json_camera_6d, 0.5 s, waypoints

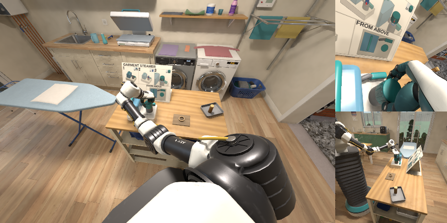R -138 -57 796, 0 65 76, 68 -56 47, 46, tips 11 16 124, 25 76 126, 7 77 126, -10 43 56, -22 42 51. Base. Head -38 49. Camera 696, 0 -65 -76
{"arm": {"position": [-0.138, -0.057, 0.796], "rotation": [-0.729, -0.519, 0.446, 0.684, -0.555, 0.472], "gripper": 0.046, "thumb": [0.011, 0.016, 0.124], "index": [0.025, 0.076, 0.126], "middle": [0.007, 0.077, 0.126], "ring": [-0.010, 0.043, 0.056], "little": [-0.022, 0.042, 0.051]}, "base": [0.000, 0.000, 0.000], "head": [-0.660, 0.857]}

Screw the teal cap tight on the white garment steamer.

{"arm": {"position": [-0.132, -0.079, 0.765], "rotation": [-0.761, -0.513, 0.397, 0.649, -0.599, 0.469], "gripper": 0.072, "thumb": [0.014, 0.002, 0.124], "index": [0.024, 0.090, 0.126], "middle": [0.007, 0.090, 0.126], "ring": [-0.010, 0.041, 0.060], "little": [-0.022, 0.040, 0.053]}, "base": [0.000, 0.000, 0.000], "head": [-0.659, 0.857]}
